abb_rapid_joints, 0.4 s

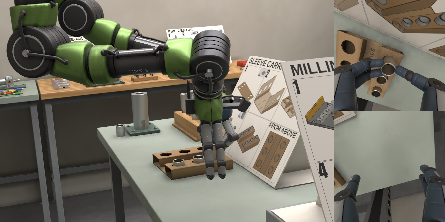R joints 37 -7 99 39 -102 78, 377 -358 962, 0 0 -100, -34 -94 0, 126, tips 0 -75 145, 12 74 147, -12 74 147. L joints -34 26 47 34 -50 118, 519 -128 904, -1 5 -100, 18 -98 -5, 22, tips 0 19 129, 12 -19 131, -12 -20 131. Torso joints 845. Base. Camera -78 -1244 1284, 37 90 -21, 92 -39 -6
T_ROB_R: MoveAbsJ [36.7,-6.6,99.0,38.8,-102.3,78.5], vmax, fine, tool0;
T_ROB_R: g_MoveTo 126.1;
T_ROB_R: Set_thumb [0.0,-75.2,145.3];
T_ROB_R: Set_index [11.5,73.9,146.6];
T_ROB_R: Set_middle [-11.5,73.6,146.7];
T_ROB_L: MoveAbsJ [-34.1,25.8,47.4,34.1,-50.2,117.8], vmax, fine, tool0;
T_ROB_L: g_MoveTo 21.5;
T_ROB_L: Set_thumb [0.0,19.3,129.1];
T_ROB_L: Set_index [11.5,-18.6,130.7];
T_ROB_L: Set_middle [-11.5,-20.0,131.0];
Set_torso [845.0];
Set_base [0.0,0.0,0.0];

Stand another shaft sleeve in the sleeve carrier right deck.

T_ROB_R: g_MoveTo 125.7;
T_ROB_R: Set_thumb [0.0,-75.9,145.5];
T_ROB_R: Set_index [11.5,73.4,147.2];
T_ROB_R: Set_middle [-11.5,73.6,146.9];
T_ROB_L: MoveAbsJ [-34.0,28.6,38.2,38.3,-44.9,112.1], vmax, fine, tool0;
T_ROB_L: g_MoveTo 6.5;
T_ROB_L: Set_thumb [0.0,18.3,128.0];
T_ROB_L: Set_index [11.5,-17.6,129.7];
T_ROB_L: Set_middle [-11.5,-18.0,130.1];
Set_base [0.0,-0.1,0.0];
